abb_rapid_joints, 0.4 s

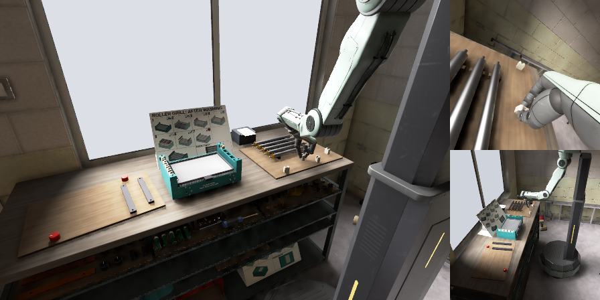R joints 14 19 64 -36 -89 101, 534 -243 38, 0 0 -100, -39 -92 0, 0, tips 20 43 148, 22 69 150, 8 52 84, -13 49 74. Torso joints 767. Base. Camera -350 574 633, 83 -34 -44, -38 -92 -1
MoveAbsJ [14.2,18.6,64.2,-36.4,-89.3,101.1], vmax, fine, tool0;
g_MoveTo 0.0;
Set_thumb [19.6,43.5,148.0];
Set_index [21.6,68.7,149.6];
Set_middle [8.4,51.8,83.5];
Set_ring [-13.4,48.8,74.4];
Set_torso [766.5];
Set_base [0.0,0.0,0.0];

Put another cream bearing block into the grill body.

MoveAbsJ [14.2,18.4,65.2,-36.4,-89.9,100.6], vmax, fine, tool0;
g_MoveTo 0.6;
Set_thumb [20.6,51.5,146.0];
Set_index [22.5,61.5,147.8];
Set_middle [8.4,51.7,78.2];
Set_ring [-13.3,49.8,70.3];
